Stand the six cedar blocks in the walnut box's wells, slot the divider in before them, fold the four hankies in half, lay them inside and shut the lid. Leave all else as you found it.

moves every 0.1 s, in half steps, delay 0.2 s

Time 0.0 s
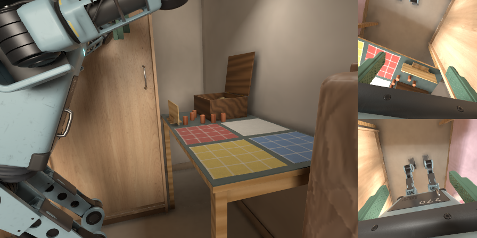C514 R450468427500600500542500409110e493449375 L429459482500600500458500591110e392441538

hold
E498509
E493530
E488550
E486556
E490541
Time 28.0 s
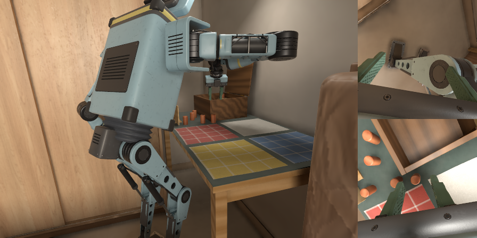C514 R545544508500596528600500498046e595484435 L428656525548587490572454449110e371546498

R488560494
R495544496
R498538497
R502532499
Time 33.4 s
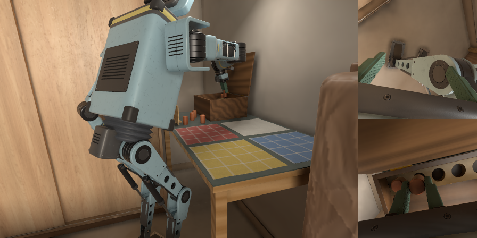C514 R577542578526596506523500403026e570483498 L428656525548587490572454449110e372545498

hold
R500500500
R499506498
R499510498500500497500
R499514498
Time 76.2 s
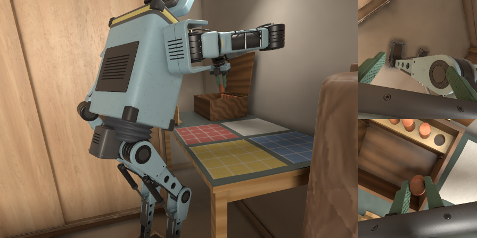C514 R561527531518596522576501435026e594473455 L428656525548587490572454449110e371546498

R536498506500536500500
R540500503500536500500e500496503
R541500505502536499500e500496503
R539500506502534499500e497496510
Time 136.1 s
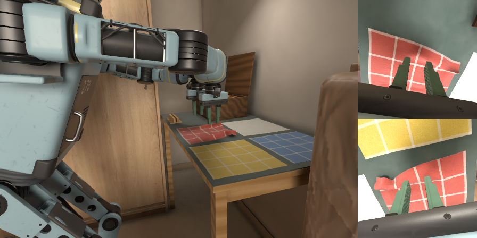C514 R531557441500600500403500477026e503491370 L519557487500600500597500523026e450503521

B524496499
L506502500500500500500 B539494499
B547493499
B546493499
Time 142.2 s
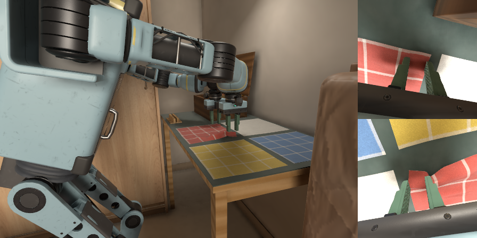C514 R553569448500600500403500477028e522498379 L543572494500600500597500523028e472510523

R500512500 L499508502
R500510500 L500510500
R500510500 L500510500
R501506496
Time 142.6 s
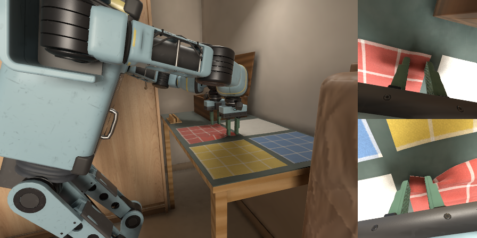C514 R553573448500600500403500477028e521500380 L543573494500600500597500523028e472510522

R503504492
R503504491
R504502489
R505502487
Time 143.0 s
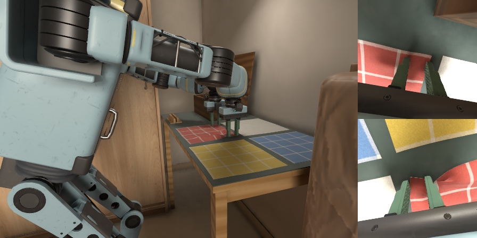C514 R553574447500600500403500477028e522501380 L543574494500600500597500523028e472511522

R506502487
R506502489
R503502491
R504502489
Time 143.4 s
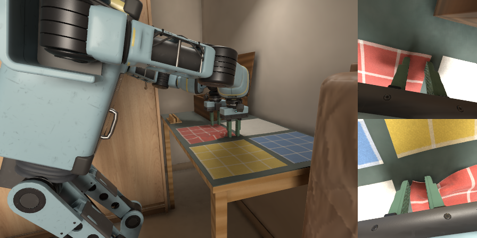C514 R554574445500600500403500477028e523501377 L543574494500600500597500523028e472511522

R504502489
hold
hold
hold
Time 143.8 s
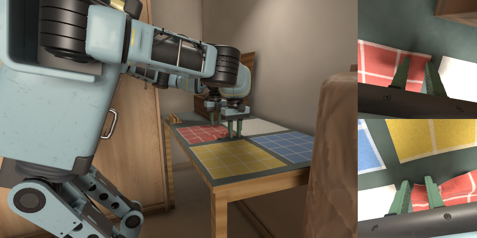C514 R554574443500600500403500477028e524500375 L543574494500600500597500523028e472511522

R500492500
R500482500
R501476503
R500478506
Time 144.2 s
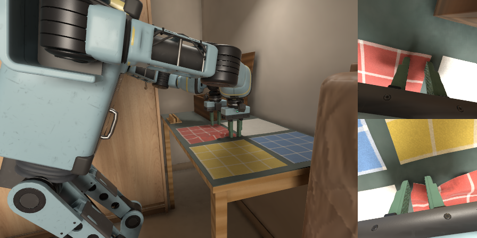C514 R554573443500600500403500477028e524500374 L543574494500600500597500523028e472511522

R496488518
R493496532
R491500539
R492500537
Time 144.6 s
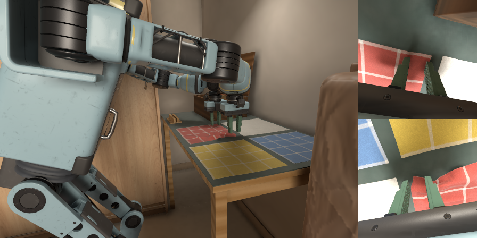C514 R554570445500600500403500477028e524498375 L543574494500600500597500523028e472511522

R496508524
R501514511
R502516501
R500516500
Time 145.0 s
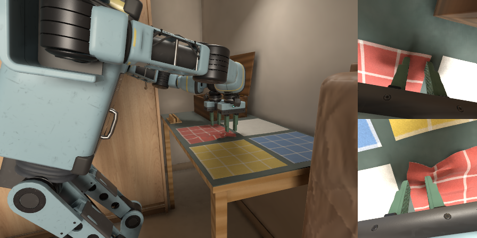C514 R552570452500600500403500477028e520499384 L543574494500600500597500523028e472511522

R500516500
R499516502500500500496 L498506499500500500495
R500510500 L496504499
R498504499500500500495 L496504499500500500496e499494504
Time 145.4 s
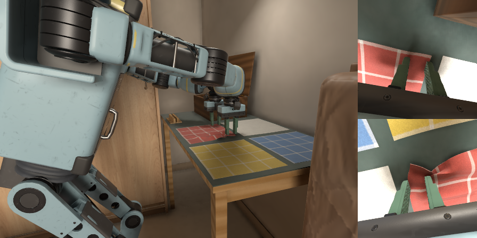C514 R552574452500600500403500477027e518500385 L543574494500600500597500523027e472511522

R496504499 L494506498
R496504499500500500496 L494506500499500502495
R494502498 L494506500
R494502498500500500496 L494506500500500500496
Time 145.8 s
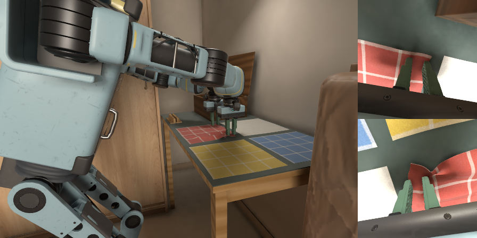C514 R552574452500600500403500477015e518501385 L542574493500600501597500523015e472510523

R494502498
R494502500500500500497 L494506500499500502497
L494506500
R496502499499500502497 L494506500500500500497
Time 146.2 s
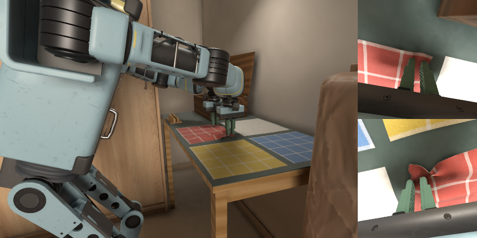C514 R551574452501600500403501477007e519501384 L542574493500600500597500523007e471510523

R494502498 L492506499
L494508500
R496502499 L492508499
R494502498
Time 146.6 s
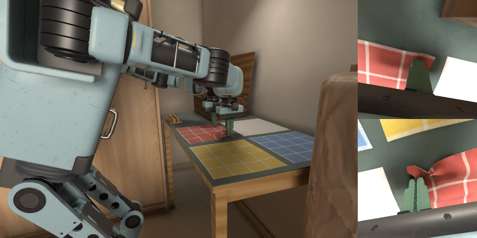C514 R550574451500600500403500477002e519501383 L541574493501600500597499523000e470510524

L492506499
hold
hold
hold
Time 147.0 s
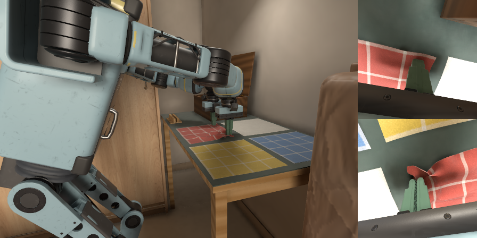C514 R550574451500600500403500477002e520501382 L540574493501600501597499523000e470510524

L496502501
R498500499 L497498501
L500492500
R498498499 L502488501499498502540
L502490501
L502496501500500500500
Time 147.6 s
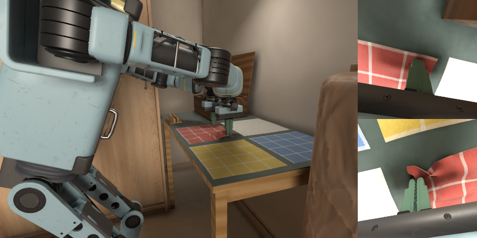C514 R550574451500600500403500477002e520501382 L540574493500600500597500523000e470510524

L502500501
L504500501
hold
R502500501 L504500499
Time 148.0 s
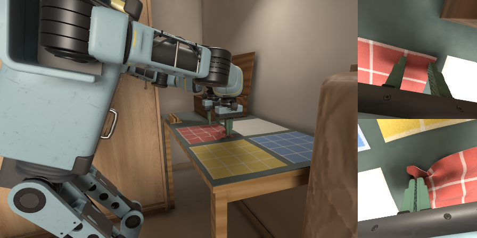C514 R549574451500600500403500477002e520501382 L540572493500600500597500523040e470509524

L502504501
R500500500 L500510500
L500514500
L500514500500500500496
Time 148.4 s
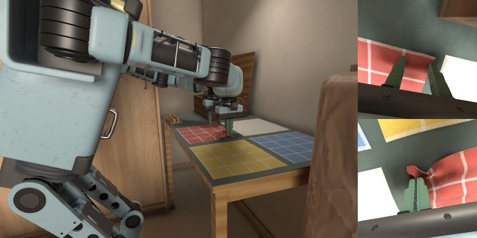C514 R550574451500600500403500477002e520501382 L541572493500600500597500524040e471509524

L498508499
L494506498500500500493
L494506500
L494506500500500500496
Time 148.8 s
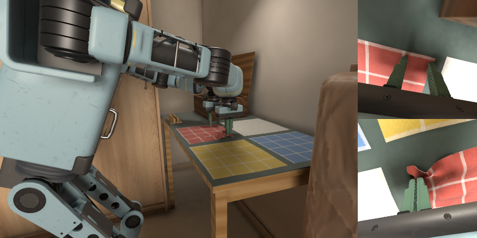C514 R550574451500600500403500477002e520500382 L541574493500600500597500524036e471510523

L492506499
L492506499499500502496
L492506499499500502500
L492506499500500500495
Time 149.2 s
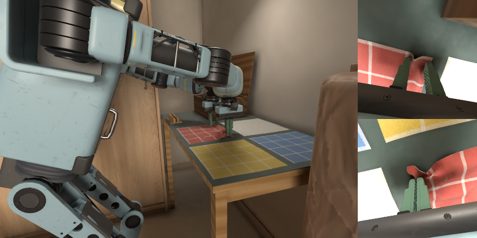C514 R550574451500600500403500477002e520501382 L540574493501600500597499523025e470510524

hold
L492506499499500502496
L492506499
L492506497499500502496
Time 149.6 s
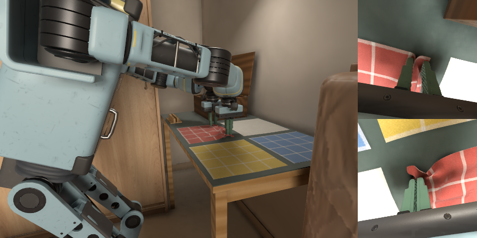C514 R550574451500600500403500477002e520501382 L539574493501600500597499523016e469510525

L490506499
L490506499502500501497
hold
L492506499499500502500
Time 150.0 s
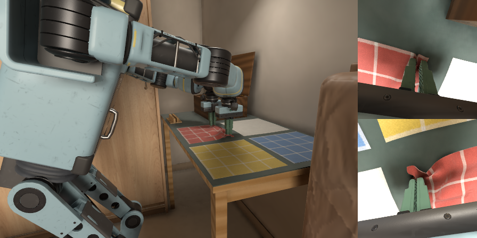C514 R550574451500600500403500477002e520501382 L538574493500600500597500523008e469510525

L490506499
L490506499
hold
hold
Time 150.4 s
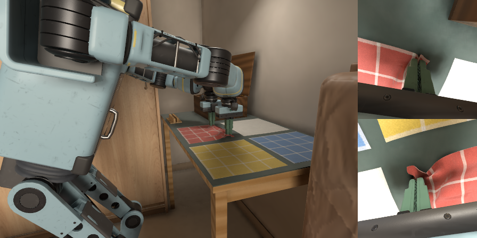C514 R550574451500600500403500477002e520501382 L538574492501600500597499523002e468511526

hold
hold
hold
R499500497
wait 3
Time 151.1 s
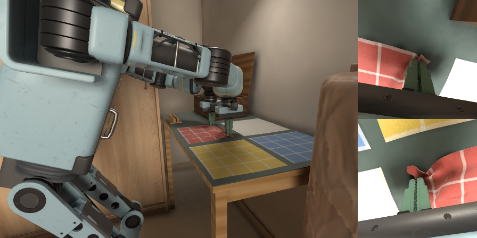C514 R549574451500600500403500477002e520501382 L537574492501600500597499523002e468511526

R497494501 L492500499
R494490500 L490494499
R494486500 L492488497
R494486500 L494484498
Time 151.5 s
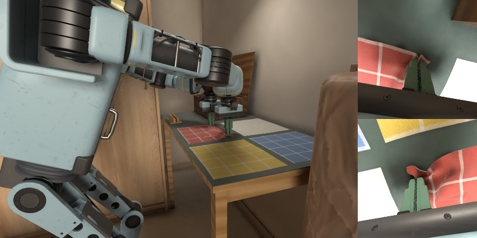C514 R549573451500600500403500477002e520500382 L536574492500600500597500523002e467511526

R494486500 L496484499
R494486500 L496486499
R488484498501500496500 L490484499501500496500
R480480495503500492500 L482482498503500492500
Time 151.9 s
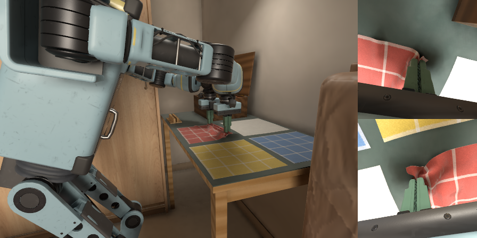C514 R548570451500600500403500477002e522499380 L535571492500600500597500523002e467509527

R477480494501500490500 L478482497503500491500
R477480494501500490500 L477480494501500492500
R474480495503500491500 L479480495501500492500
R474478495503500492500 L479480495503500491500
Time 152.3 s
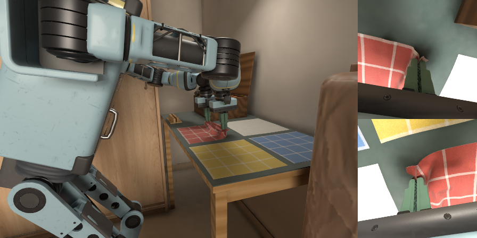C514 R544566450506600501403506477002e524496376 L531567491506600502597494523002e463508530

R477478494501500492500 L479482495503500491500
R477478492501500490500 L478482497501500490500
R477480494501500490500 L479482495501500492500
R477478494503500492500 L479482495503500492500
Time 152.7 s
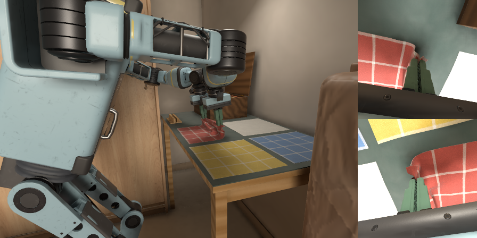C514 R538561449513599503404513477002e527492372 L527563490513599503596487523002e458507533

R474480495503500492500 L480484495503500491500
R475480493501500490500 L479484495501500490500
R475480493501500490500 L478482497501500490500
R475482493501500490500 L478484497503500491500
